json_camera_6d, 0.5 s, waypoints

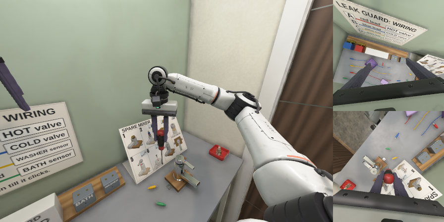R -24 117 480, 1 92 40, -98 -7 18, 31. L -398 19 231, -16 80 57, 42 -47 78, 128. Base. Camera 553, 0 -94 -33
{"right": {"position": [-0.024, 0.117, 0.480], "rotation": [-0.192, 0.393, -0.899, -0.981, -0.068, 0.180], "gripper": 0.031}, "left": {"position": [-0.398, 0.019, 0.231], "rotation": [-0.894, -0.365, 0.261, 0.419, -0.471, 0.776], "gripper": 0.128}, "base": [0.000, 0.000, 0.000]}

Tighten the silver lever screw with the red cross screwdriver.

{"right": {"position": [0.038, 0.058, 0.488], "rotation": [0.500, 0.259, -0.826, -0.866, 0.165, -0.472], "gripper": 0.000}, "left": {"position": [-0.398, 0.019, 0.231], "rotation": [-0.894, -0.365, 0.261, 0.419, -0.471, 0.776], "gripper": 0.128}, "base": [0.000, 0.000, 0.000]}
